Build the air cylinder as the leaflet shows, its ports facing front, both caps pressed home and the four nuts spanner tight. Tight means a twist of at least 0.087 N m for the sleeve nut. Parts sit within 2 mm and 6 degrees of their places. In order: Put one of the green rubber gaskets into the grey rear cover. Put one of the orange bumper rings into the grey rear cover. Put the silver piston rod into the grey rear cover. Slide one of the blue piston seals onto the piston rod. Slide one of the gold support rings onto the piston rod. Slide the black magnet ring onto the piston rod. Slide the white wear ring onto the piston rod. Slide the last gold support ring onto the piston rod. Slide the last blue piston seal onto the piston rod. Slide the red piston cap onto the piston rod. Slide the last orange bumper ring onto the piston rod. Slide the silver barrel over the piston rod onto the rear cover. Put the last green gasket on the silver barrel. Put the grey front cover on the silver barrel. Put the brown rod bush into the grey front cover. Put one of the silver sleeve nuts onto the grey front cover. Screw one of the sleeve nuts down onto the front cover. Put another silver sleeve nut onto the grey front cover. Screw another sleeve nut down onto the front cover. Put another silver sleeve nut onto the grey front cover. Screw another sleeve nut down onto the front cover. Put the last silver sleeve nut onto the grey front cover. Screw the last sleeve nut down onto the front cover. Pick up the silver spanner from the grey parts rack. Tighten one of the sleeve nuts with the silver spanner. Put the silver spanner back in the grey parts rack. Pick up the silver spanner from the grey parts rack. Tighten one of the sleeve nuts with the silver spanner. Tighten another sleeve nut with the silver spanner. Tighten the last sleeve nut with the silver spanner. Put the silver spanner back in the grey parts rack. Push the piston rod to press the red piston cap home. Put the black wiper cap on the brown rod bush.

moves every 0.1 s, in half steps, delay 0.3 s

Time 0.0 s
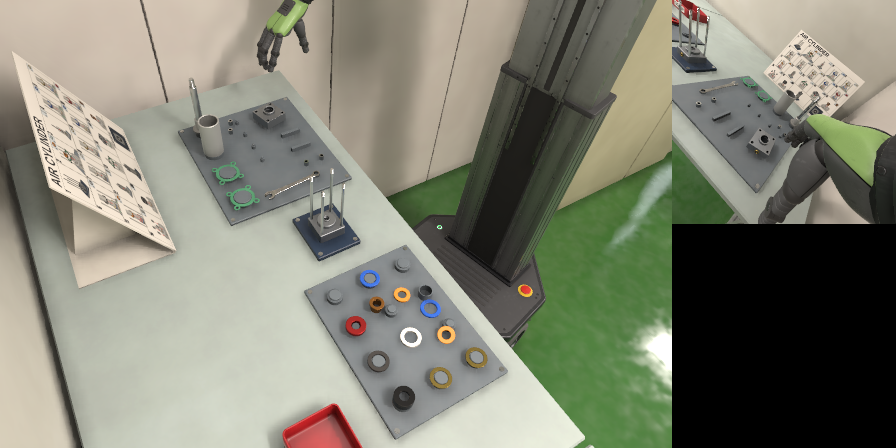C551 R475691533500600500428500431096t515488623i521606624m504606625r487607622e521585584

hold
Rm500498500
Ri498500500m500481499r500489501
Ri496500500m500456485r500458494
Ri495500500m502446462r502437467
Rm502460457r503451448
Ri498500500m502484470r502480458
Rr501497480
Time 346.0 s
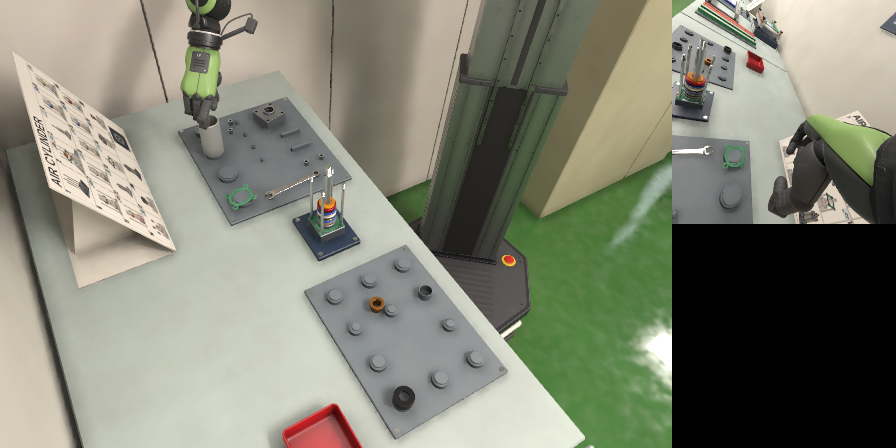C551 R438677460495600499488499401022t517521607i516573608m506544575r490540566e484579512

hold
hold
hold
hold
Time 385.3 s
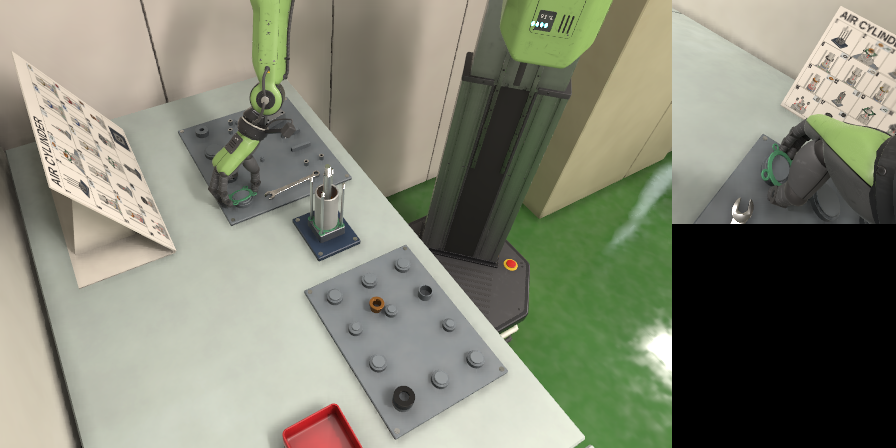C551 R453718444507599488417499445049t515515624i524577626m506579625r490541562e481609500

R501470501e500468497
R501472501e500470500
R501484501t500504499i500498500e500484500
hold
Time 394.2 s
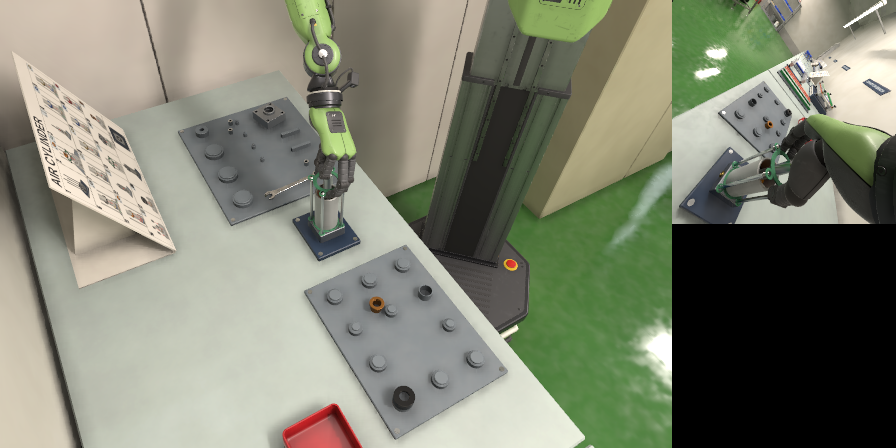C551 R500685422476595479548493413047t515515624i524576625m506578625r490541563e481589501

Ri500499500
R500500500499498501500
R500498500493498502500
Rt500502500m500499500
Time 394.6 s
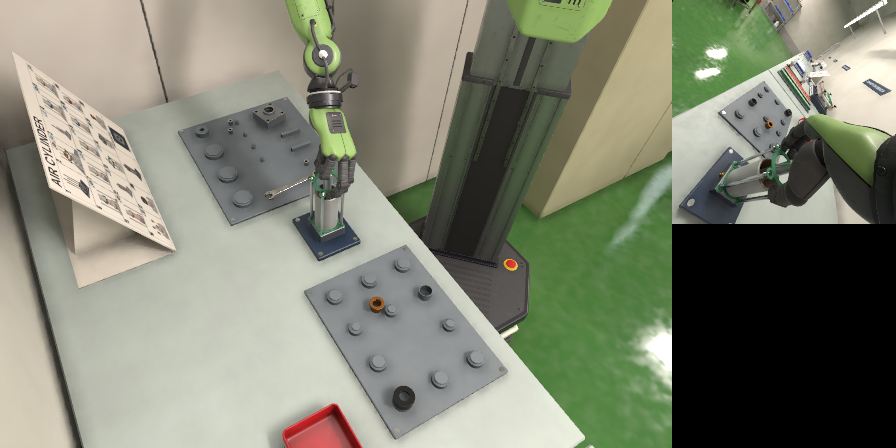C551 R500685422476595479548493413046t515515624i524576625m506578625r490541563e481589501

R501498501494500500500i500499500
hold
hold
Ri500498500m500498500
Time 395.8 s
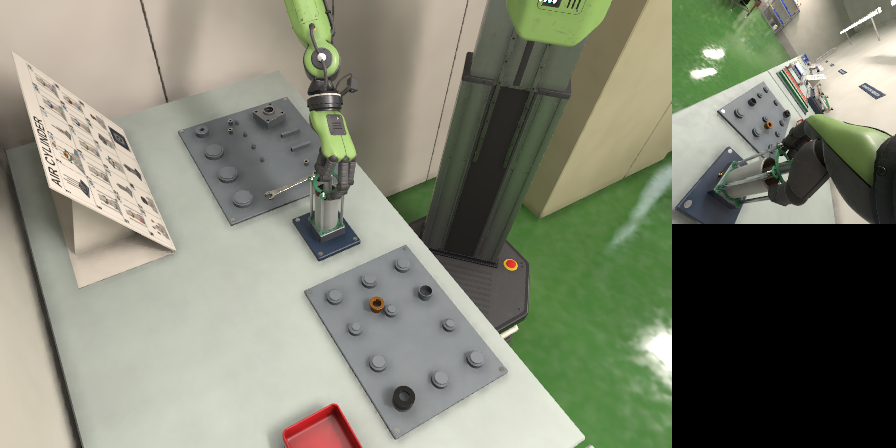C551 R500687422475594475549490413043t515517624i524574626m506576625r490541563e481595505

R500504503t500498500i500503500m500502500
R499506504m500503500
Rt500498500
hold
Rm500499500
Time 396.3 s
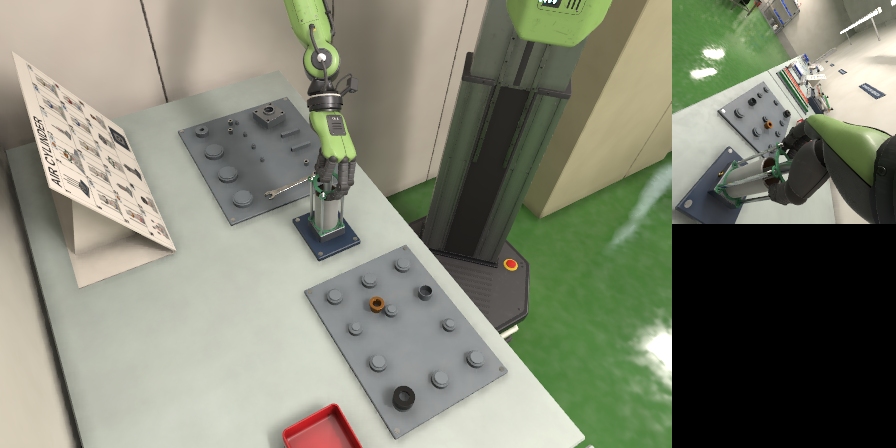C551 R500687422475594475549490414045t515517624i524577626m506578626r490540566e481595506

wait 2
R500494500
R500486500e500484497
R500484500e500482497
hold
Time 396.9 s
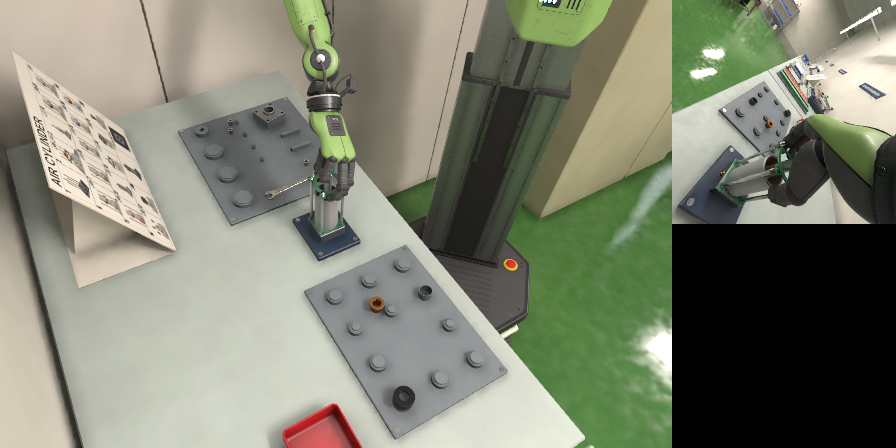C551 R500688422475594475549490414048t515516624i524578626m506579626r490540566e481595506

hold
hold
hold
hold
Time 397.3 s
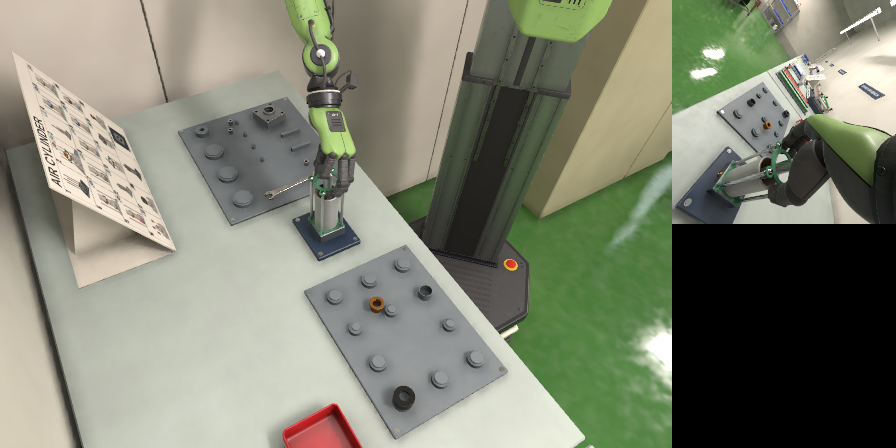C551 R500685422475594475549490414048t515516624i524578626m506579626r490540566e481593506

R501498499
R500496497m500499499
hold
hold
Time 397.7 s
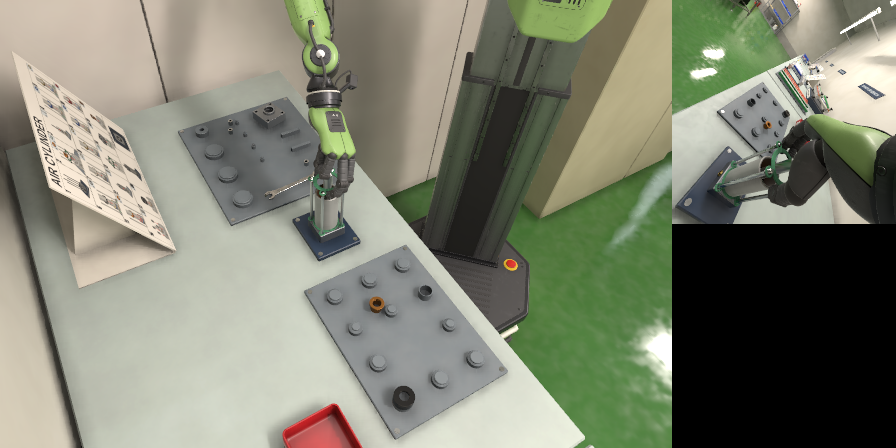C551 R500685422475594475549490413048t515516624i524578626m506579626r490540566e481593506

hold
R500504500
R500514500m500500501e500512497
R500522500e500520497
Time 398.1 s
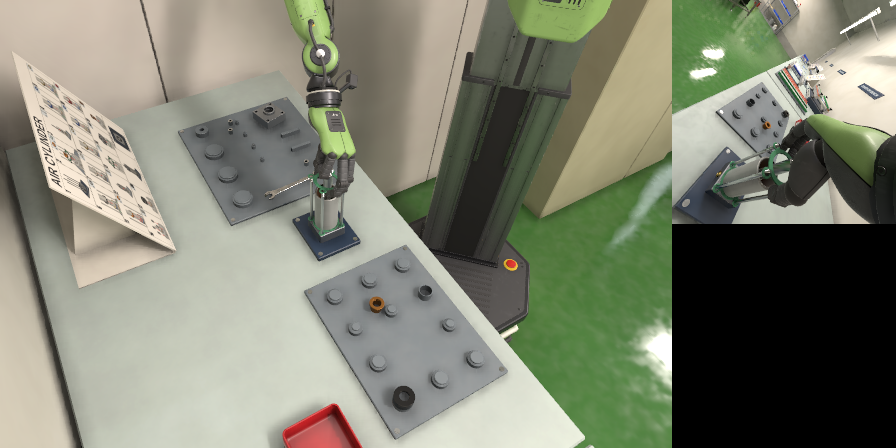C551 R500685422475594475549490413048t515515624i524578626m506578625r490540566e481593505

R501520499e500518497
hold
hold
hold
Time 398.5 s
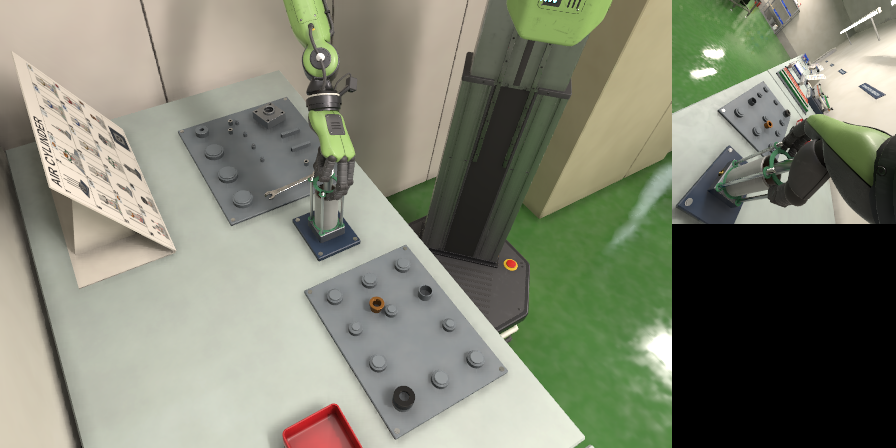C551 R500688422475594475549490413048t515515624i524578626m506578626r490540566e481596505

hold
hold
Rt500494500i500506500m500507500
Rt500489500i500510500m500511500
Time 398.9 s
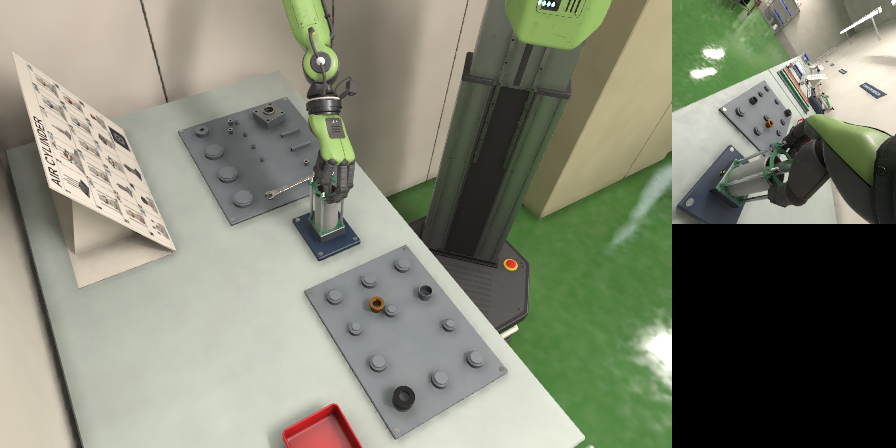C551 R500689422475594475549490414048t515515624i524578626m506578626r490540566e481596505

hold
Rt500495500
hold
hold
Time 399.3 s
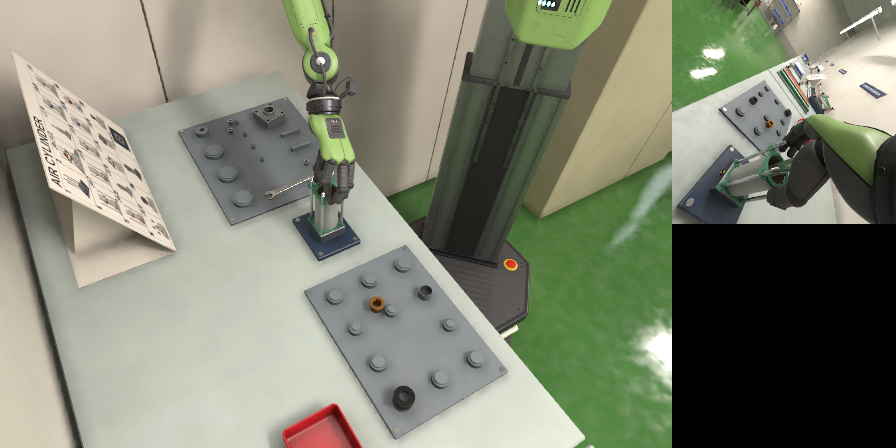C551 R500689422475594475549490414063t515508624i524586626m506586626r490540566e481596505

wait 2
R500496500
R500486500e500486500
R500470500e500470500
R501456501e500456497
R501444501e500448494
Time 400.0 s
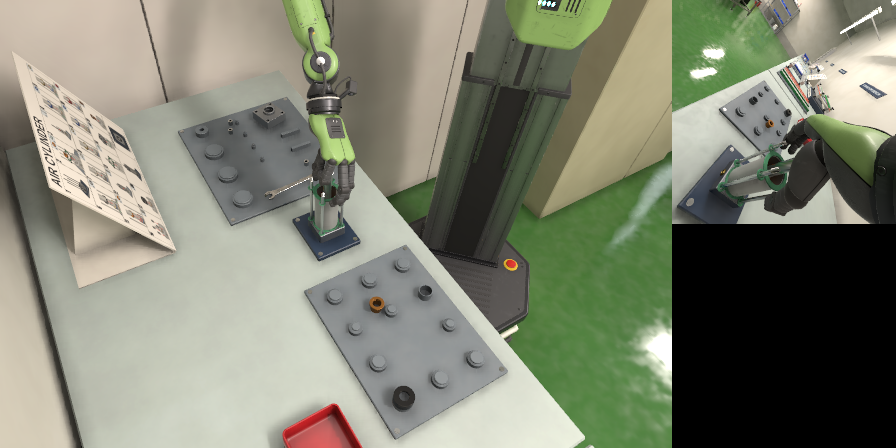C551 R500688422475594475549490414068t515505624i524588626m506589626r490540566e481595505

R501442501e500446494
R500446503e500450497
R499448504e500452497
R497454506e500456500
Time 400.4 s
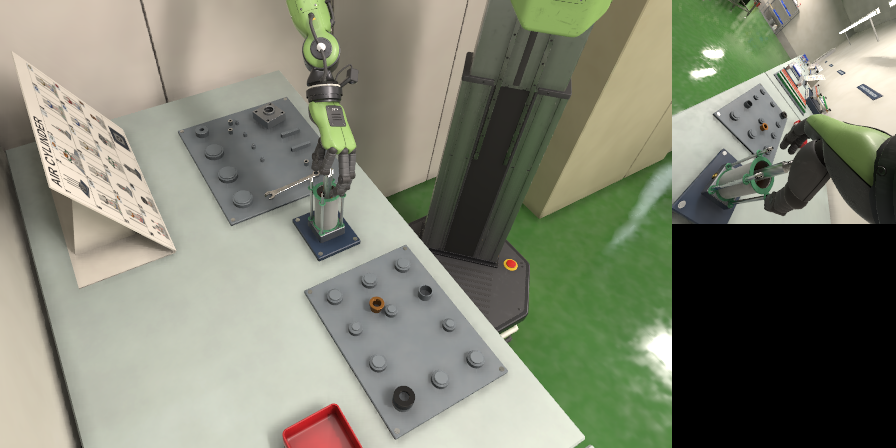C551 R500679421475593475549490413068t515505624i524588626m506589626r490540566e481585504

R497466506e500464506
R500484506500500500500
hold
hold
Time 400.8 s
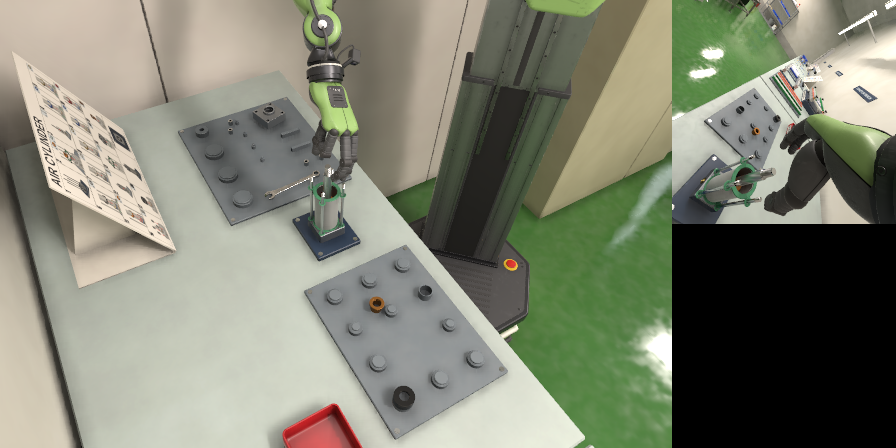C551 R500669422475594475549490413068t515505624i524588626m506589626r490540566e481576505

hold
hold
R490502499500498497500t500499500i500501500
R477504498500498494500i500502500m500501500
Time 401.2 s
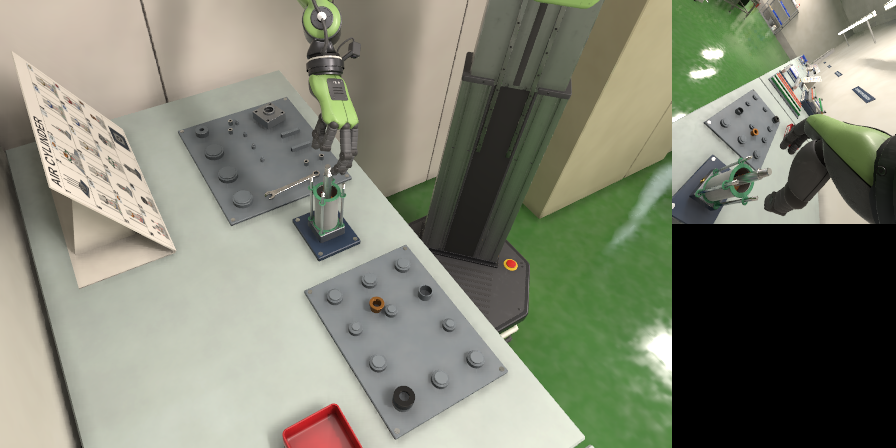C551 R500668422475594475549490413068t515505624i524588626m506589626r490540566e481576505

R462510501498498490500
R452512505496496486500t500499500
R445512513496494483500
R445512523498492482500t500499500i500501500m500501500
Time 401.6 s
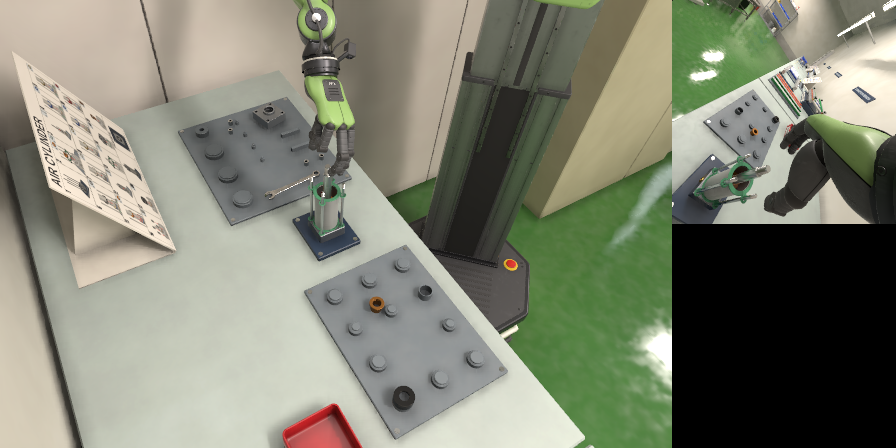C551 R497669422478594475550489414070t515504624i524589626m506589626r490540566e481577506

R447514533498490482500
R450516544498490482500t500499500m500501500
R455518556498490485500
R458520570498488485500t500499500i500501500m500501500
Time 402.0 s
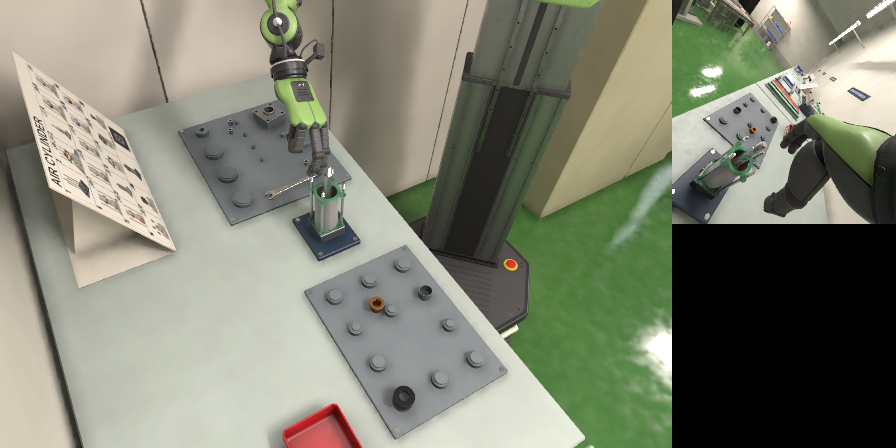C551 R486672425491595472552480417072t515503624i524590626m506590626r490540566e482581511

R465522578498488487500
R469526582498488490500t500499500i500502500m500501500
R475528582497490495500t500499500
R479530583499492499500t500499500m500502500
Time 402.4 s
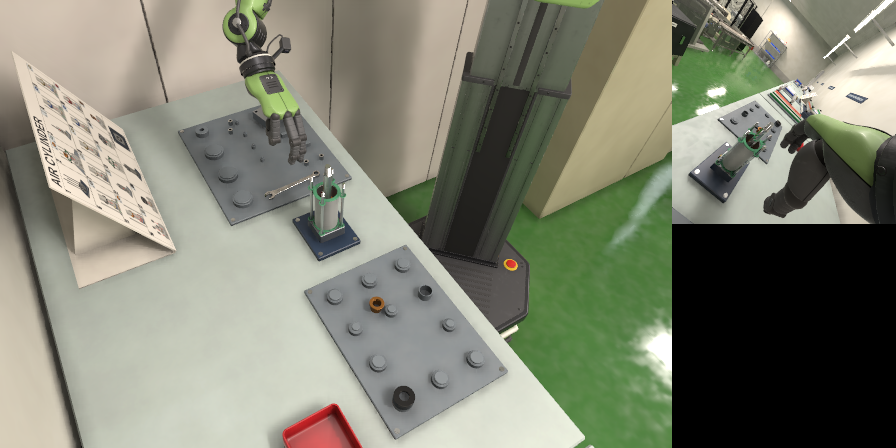C551 R478675436503595469555473421073t515503624i524591626m506591626r490540566e482586515

R482532583499494501500t500499500
R483534584500496503500t500499500
R485536583502498507500t500499500
R483538582501498511500t500499500i500501500
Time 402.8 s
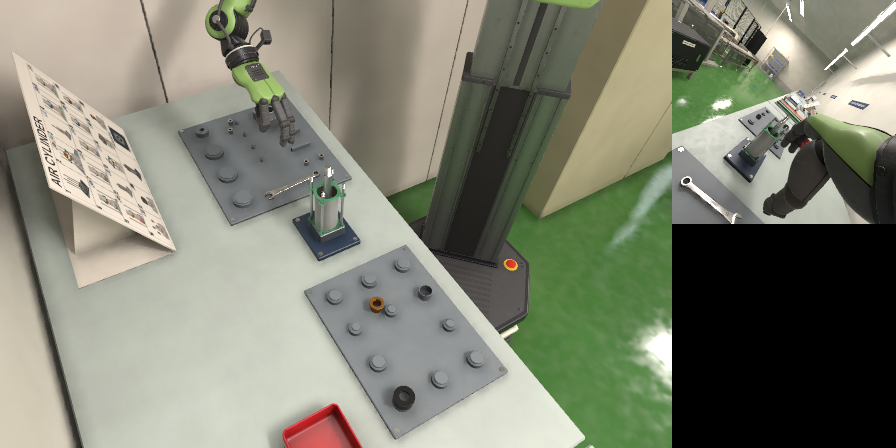C551 R472682455510594468560469427076t515502624i524592626m506592626r490540566e485592522

R485538580501498514500t500499500
R487538580504498517500t500499500i500502500m500501500
R490540580505498518500
R490540580505498518500t500499500m500502500
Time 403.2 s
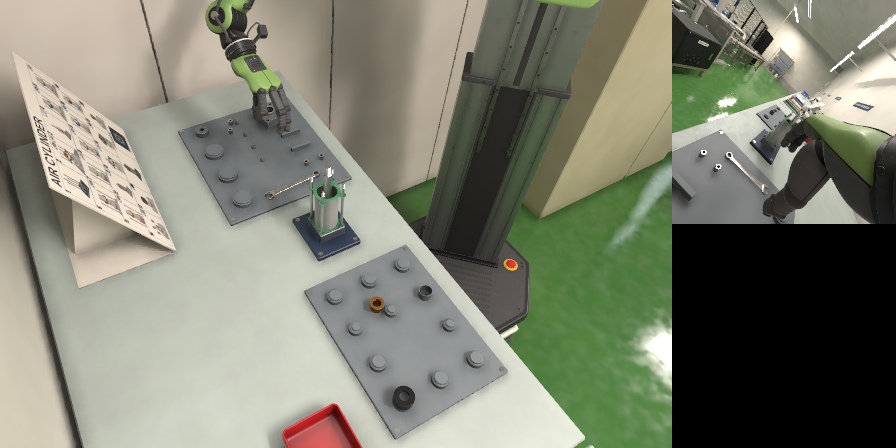C551 R468690473505594467563472428078t515500624i524593626m506593626r490540566e488596528

R490538580505500521500
R490538580507498522500t500499500
R491536576508498521500
R493530571508498521500t500499500i499501500m500501500
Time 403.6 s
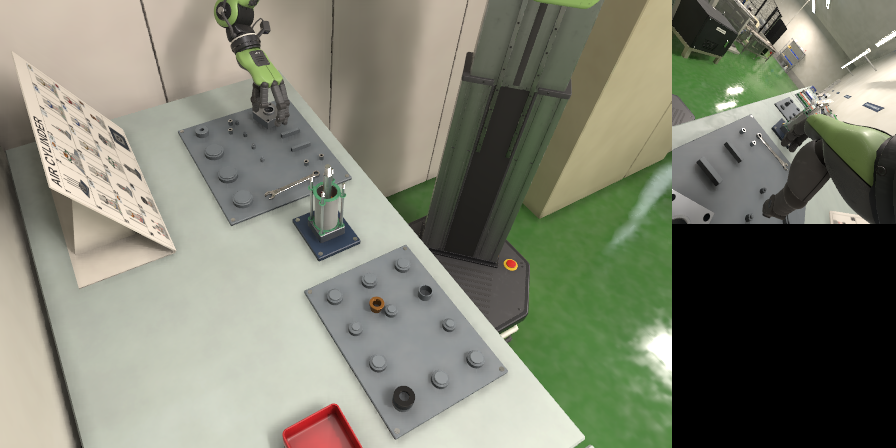C551 R465698490493595470567482428080t515499624i524595626m506595626r490540566e491599534

R493522556507498517500
R495516539506500511500i500501500
R498508520503500505500
hold
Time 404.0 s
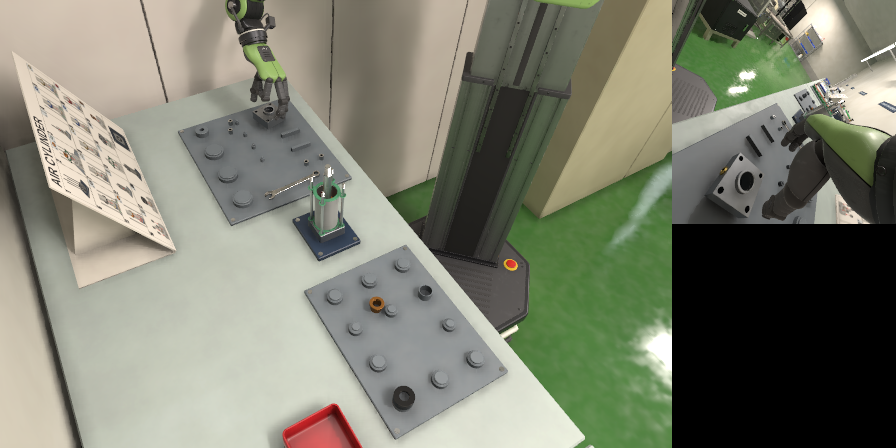C551 R463705505479594474570496428082t515498624i524595626m506596626r490540566e494601540

hold
hold
hold
R500500500
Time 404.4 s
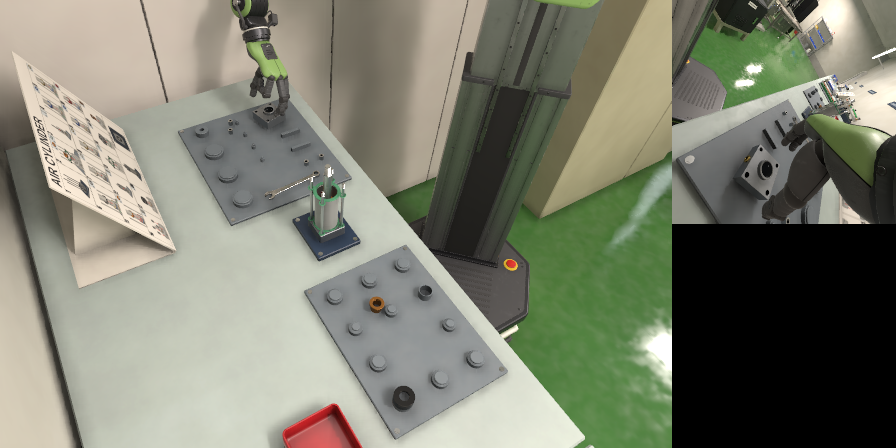C551 R462706509476594476570500428083t515498624i524596626m507596626r490540566e495601541

R500510500e500510500
R500526500e500526500
R500542500e500540500
R499546499e500546500
R499540499e500540500
R500524500e500524500
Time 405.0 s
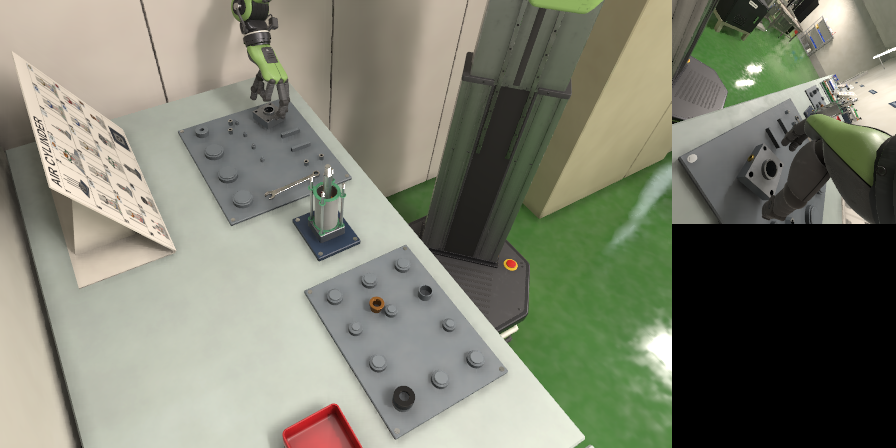C551 R463711509476594476570500428083t515498624i524596626m507596626r490540566e495606541

hold
hold
hold
hold
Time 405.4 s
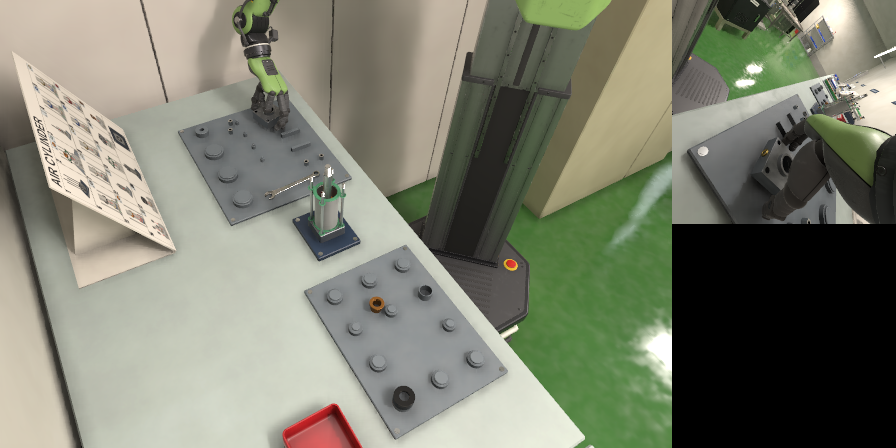C551 R462717509476594476570500428083t515498624i524596626m507596626r490540566e495611541

hold
Rt500509500i500493500m500492500
Rt500512500i500489500m500489500
Rt500512500i500489500m500489500
Rt500511500i500490500m500488500
Rt501500500i500501500m500499500
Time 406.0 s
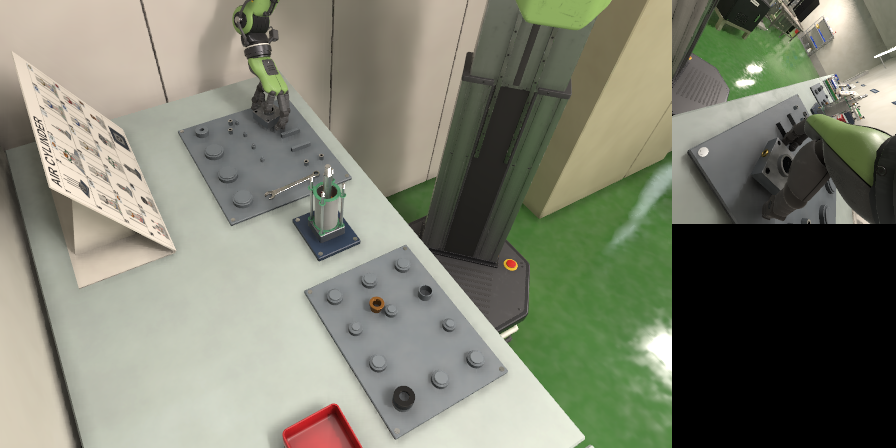C551 R463717509476594476570500428074t515503624i524591626m506591626r490540566e495611541

Rt501506500i500499500m500498499r500500499
Rt501517498i499494499m500493498r500500497
Rt502528495i499487499m499487497
Rr500500497
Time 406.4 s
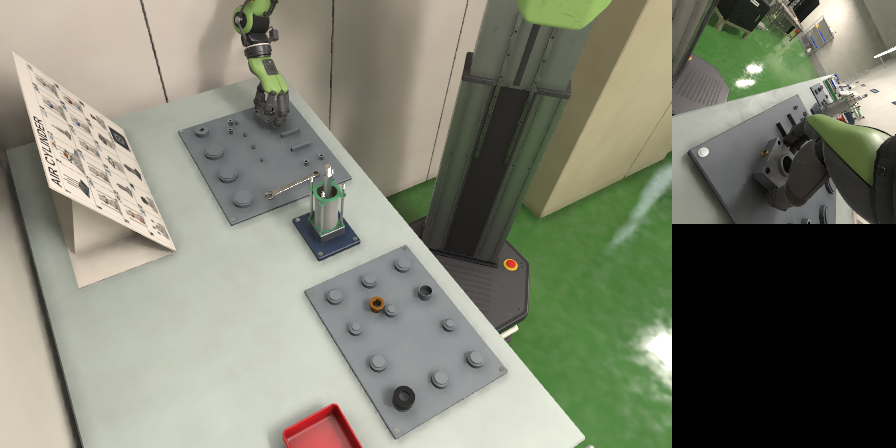C551 R463717509476594476570500428056t515511624i524583626m506582626r490540566e495611541

Rt502529494i499484498m499483496r500500497
Rr500500497
Rt501528494m500483496r500500497
Rr500501497
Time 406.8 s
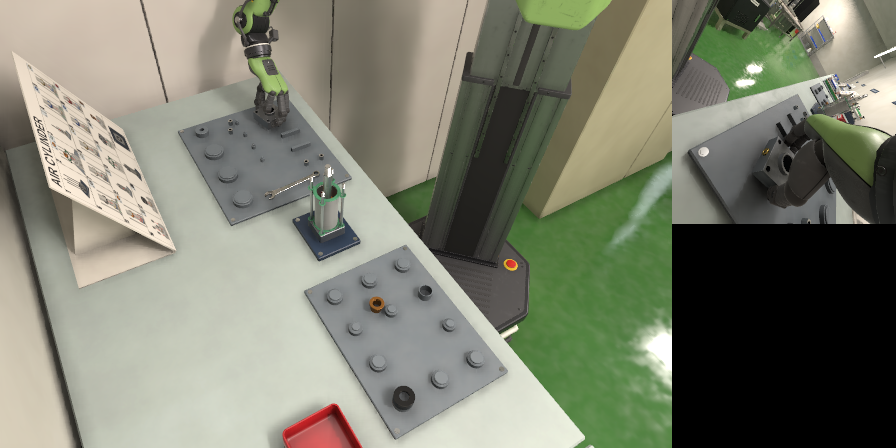C551 R462717509476594476570500428053t515514624i524582626m506582625r490540563e495611541

R500496500
R500482500e500482500
R500464500t501529493r500501498e499466499
R501454499e499456499
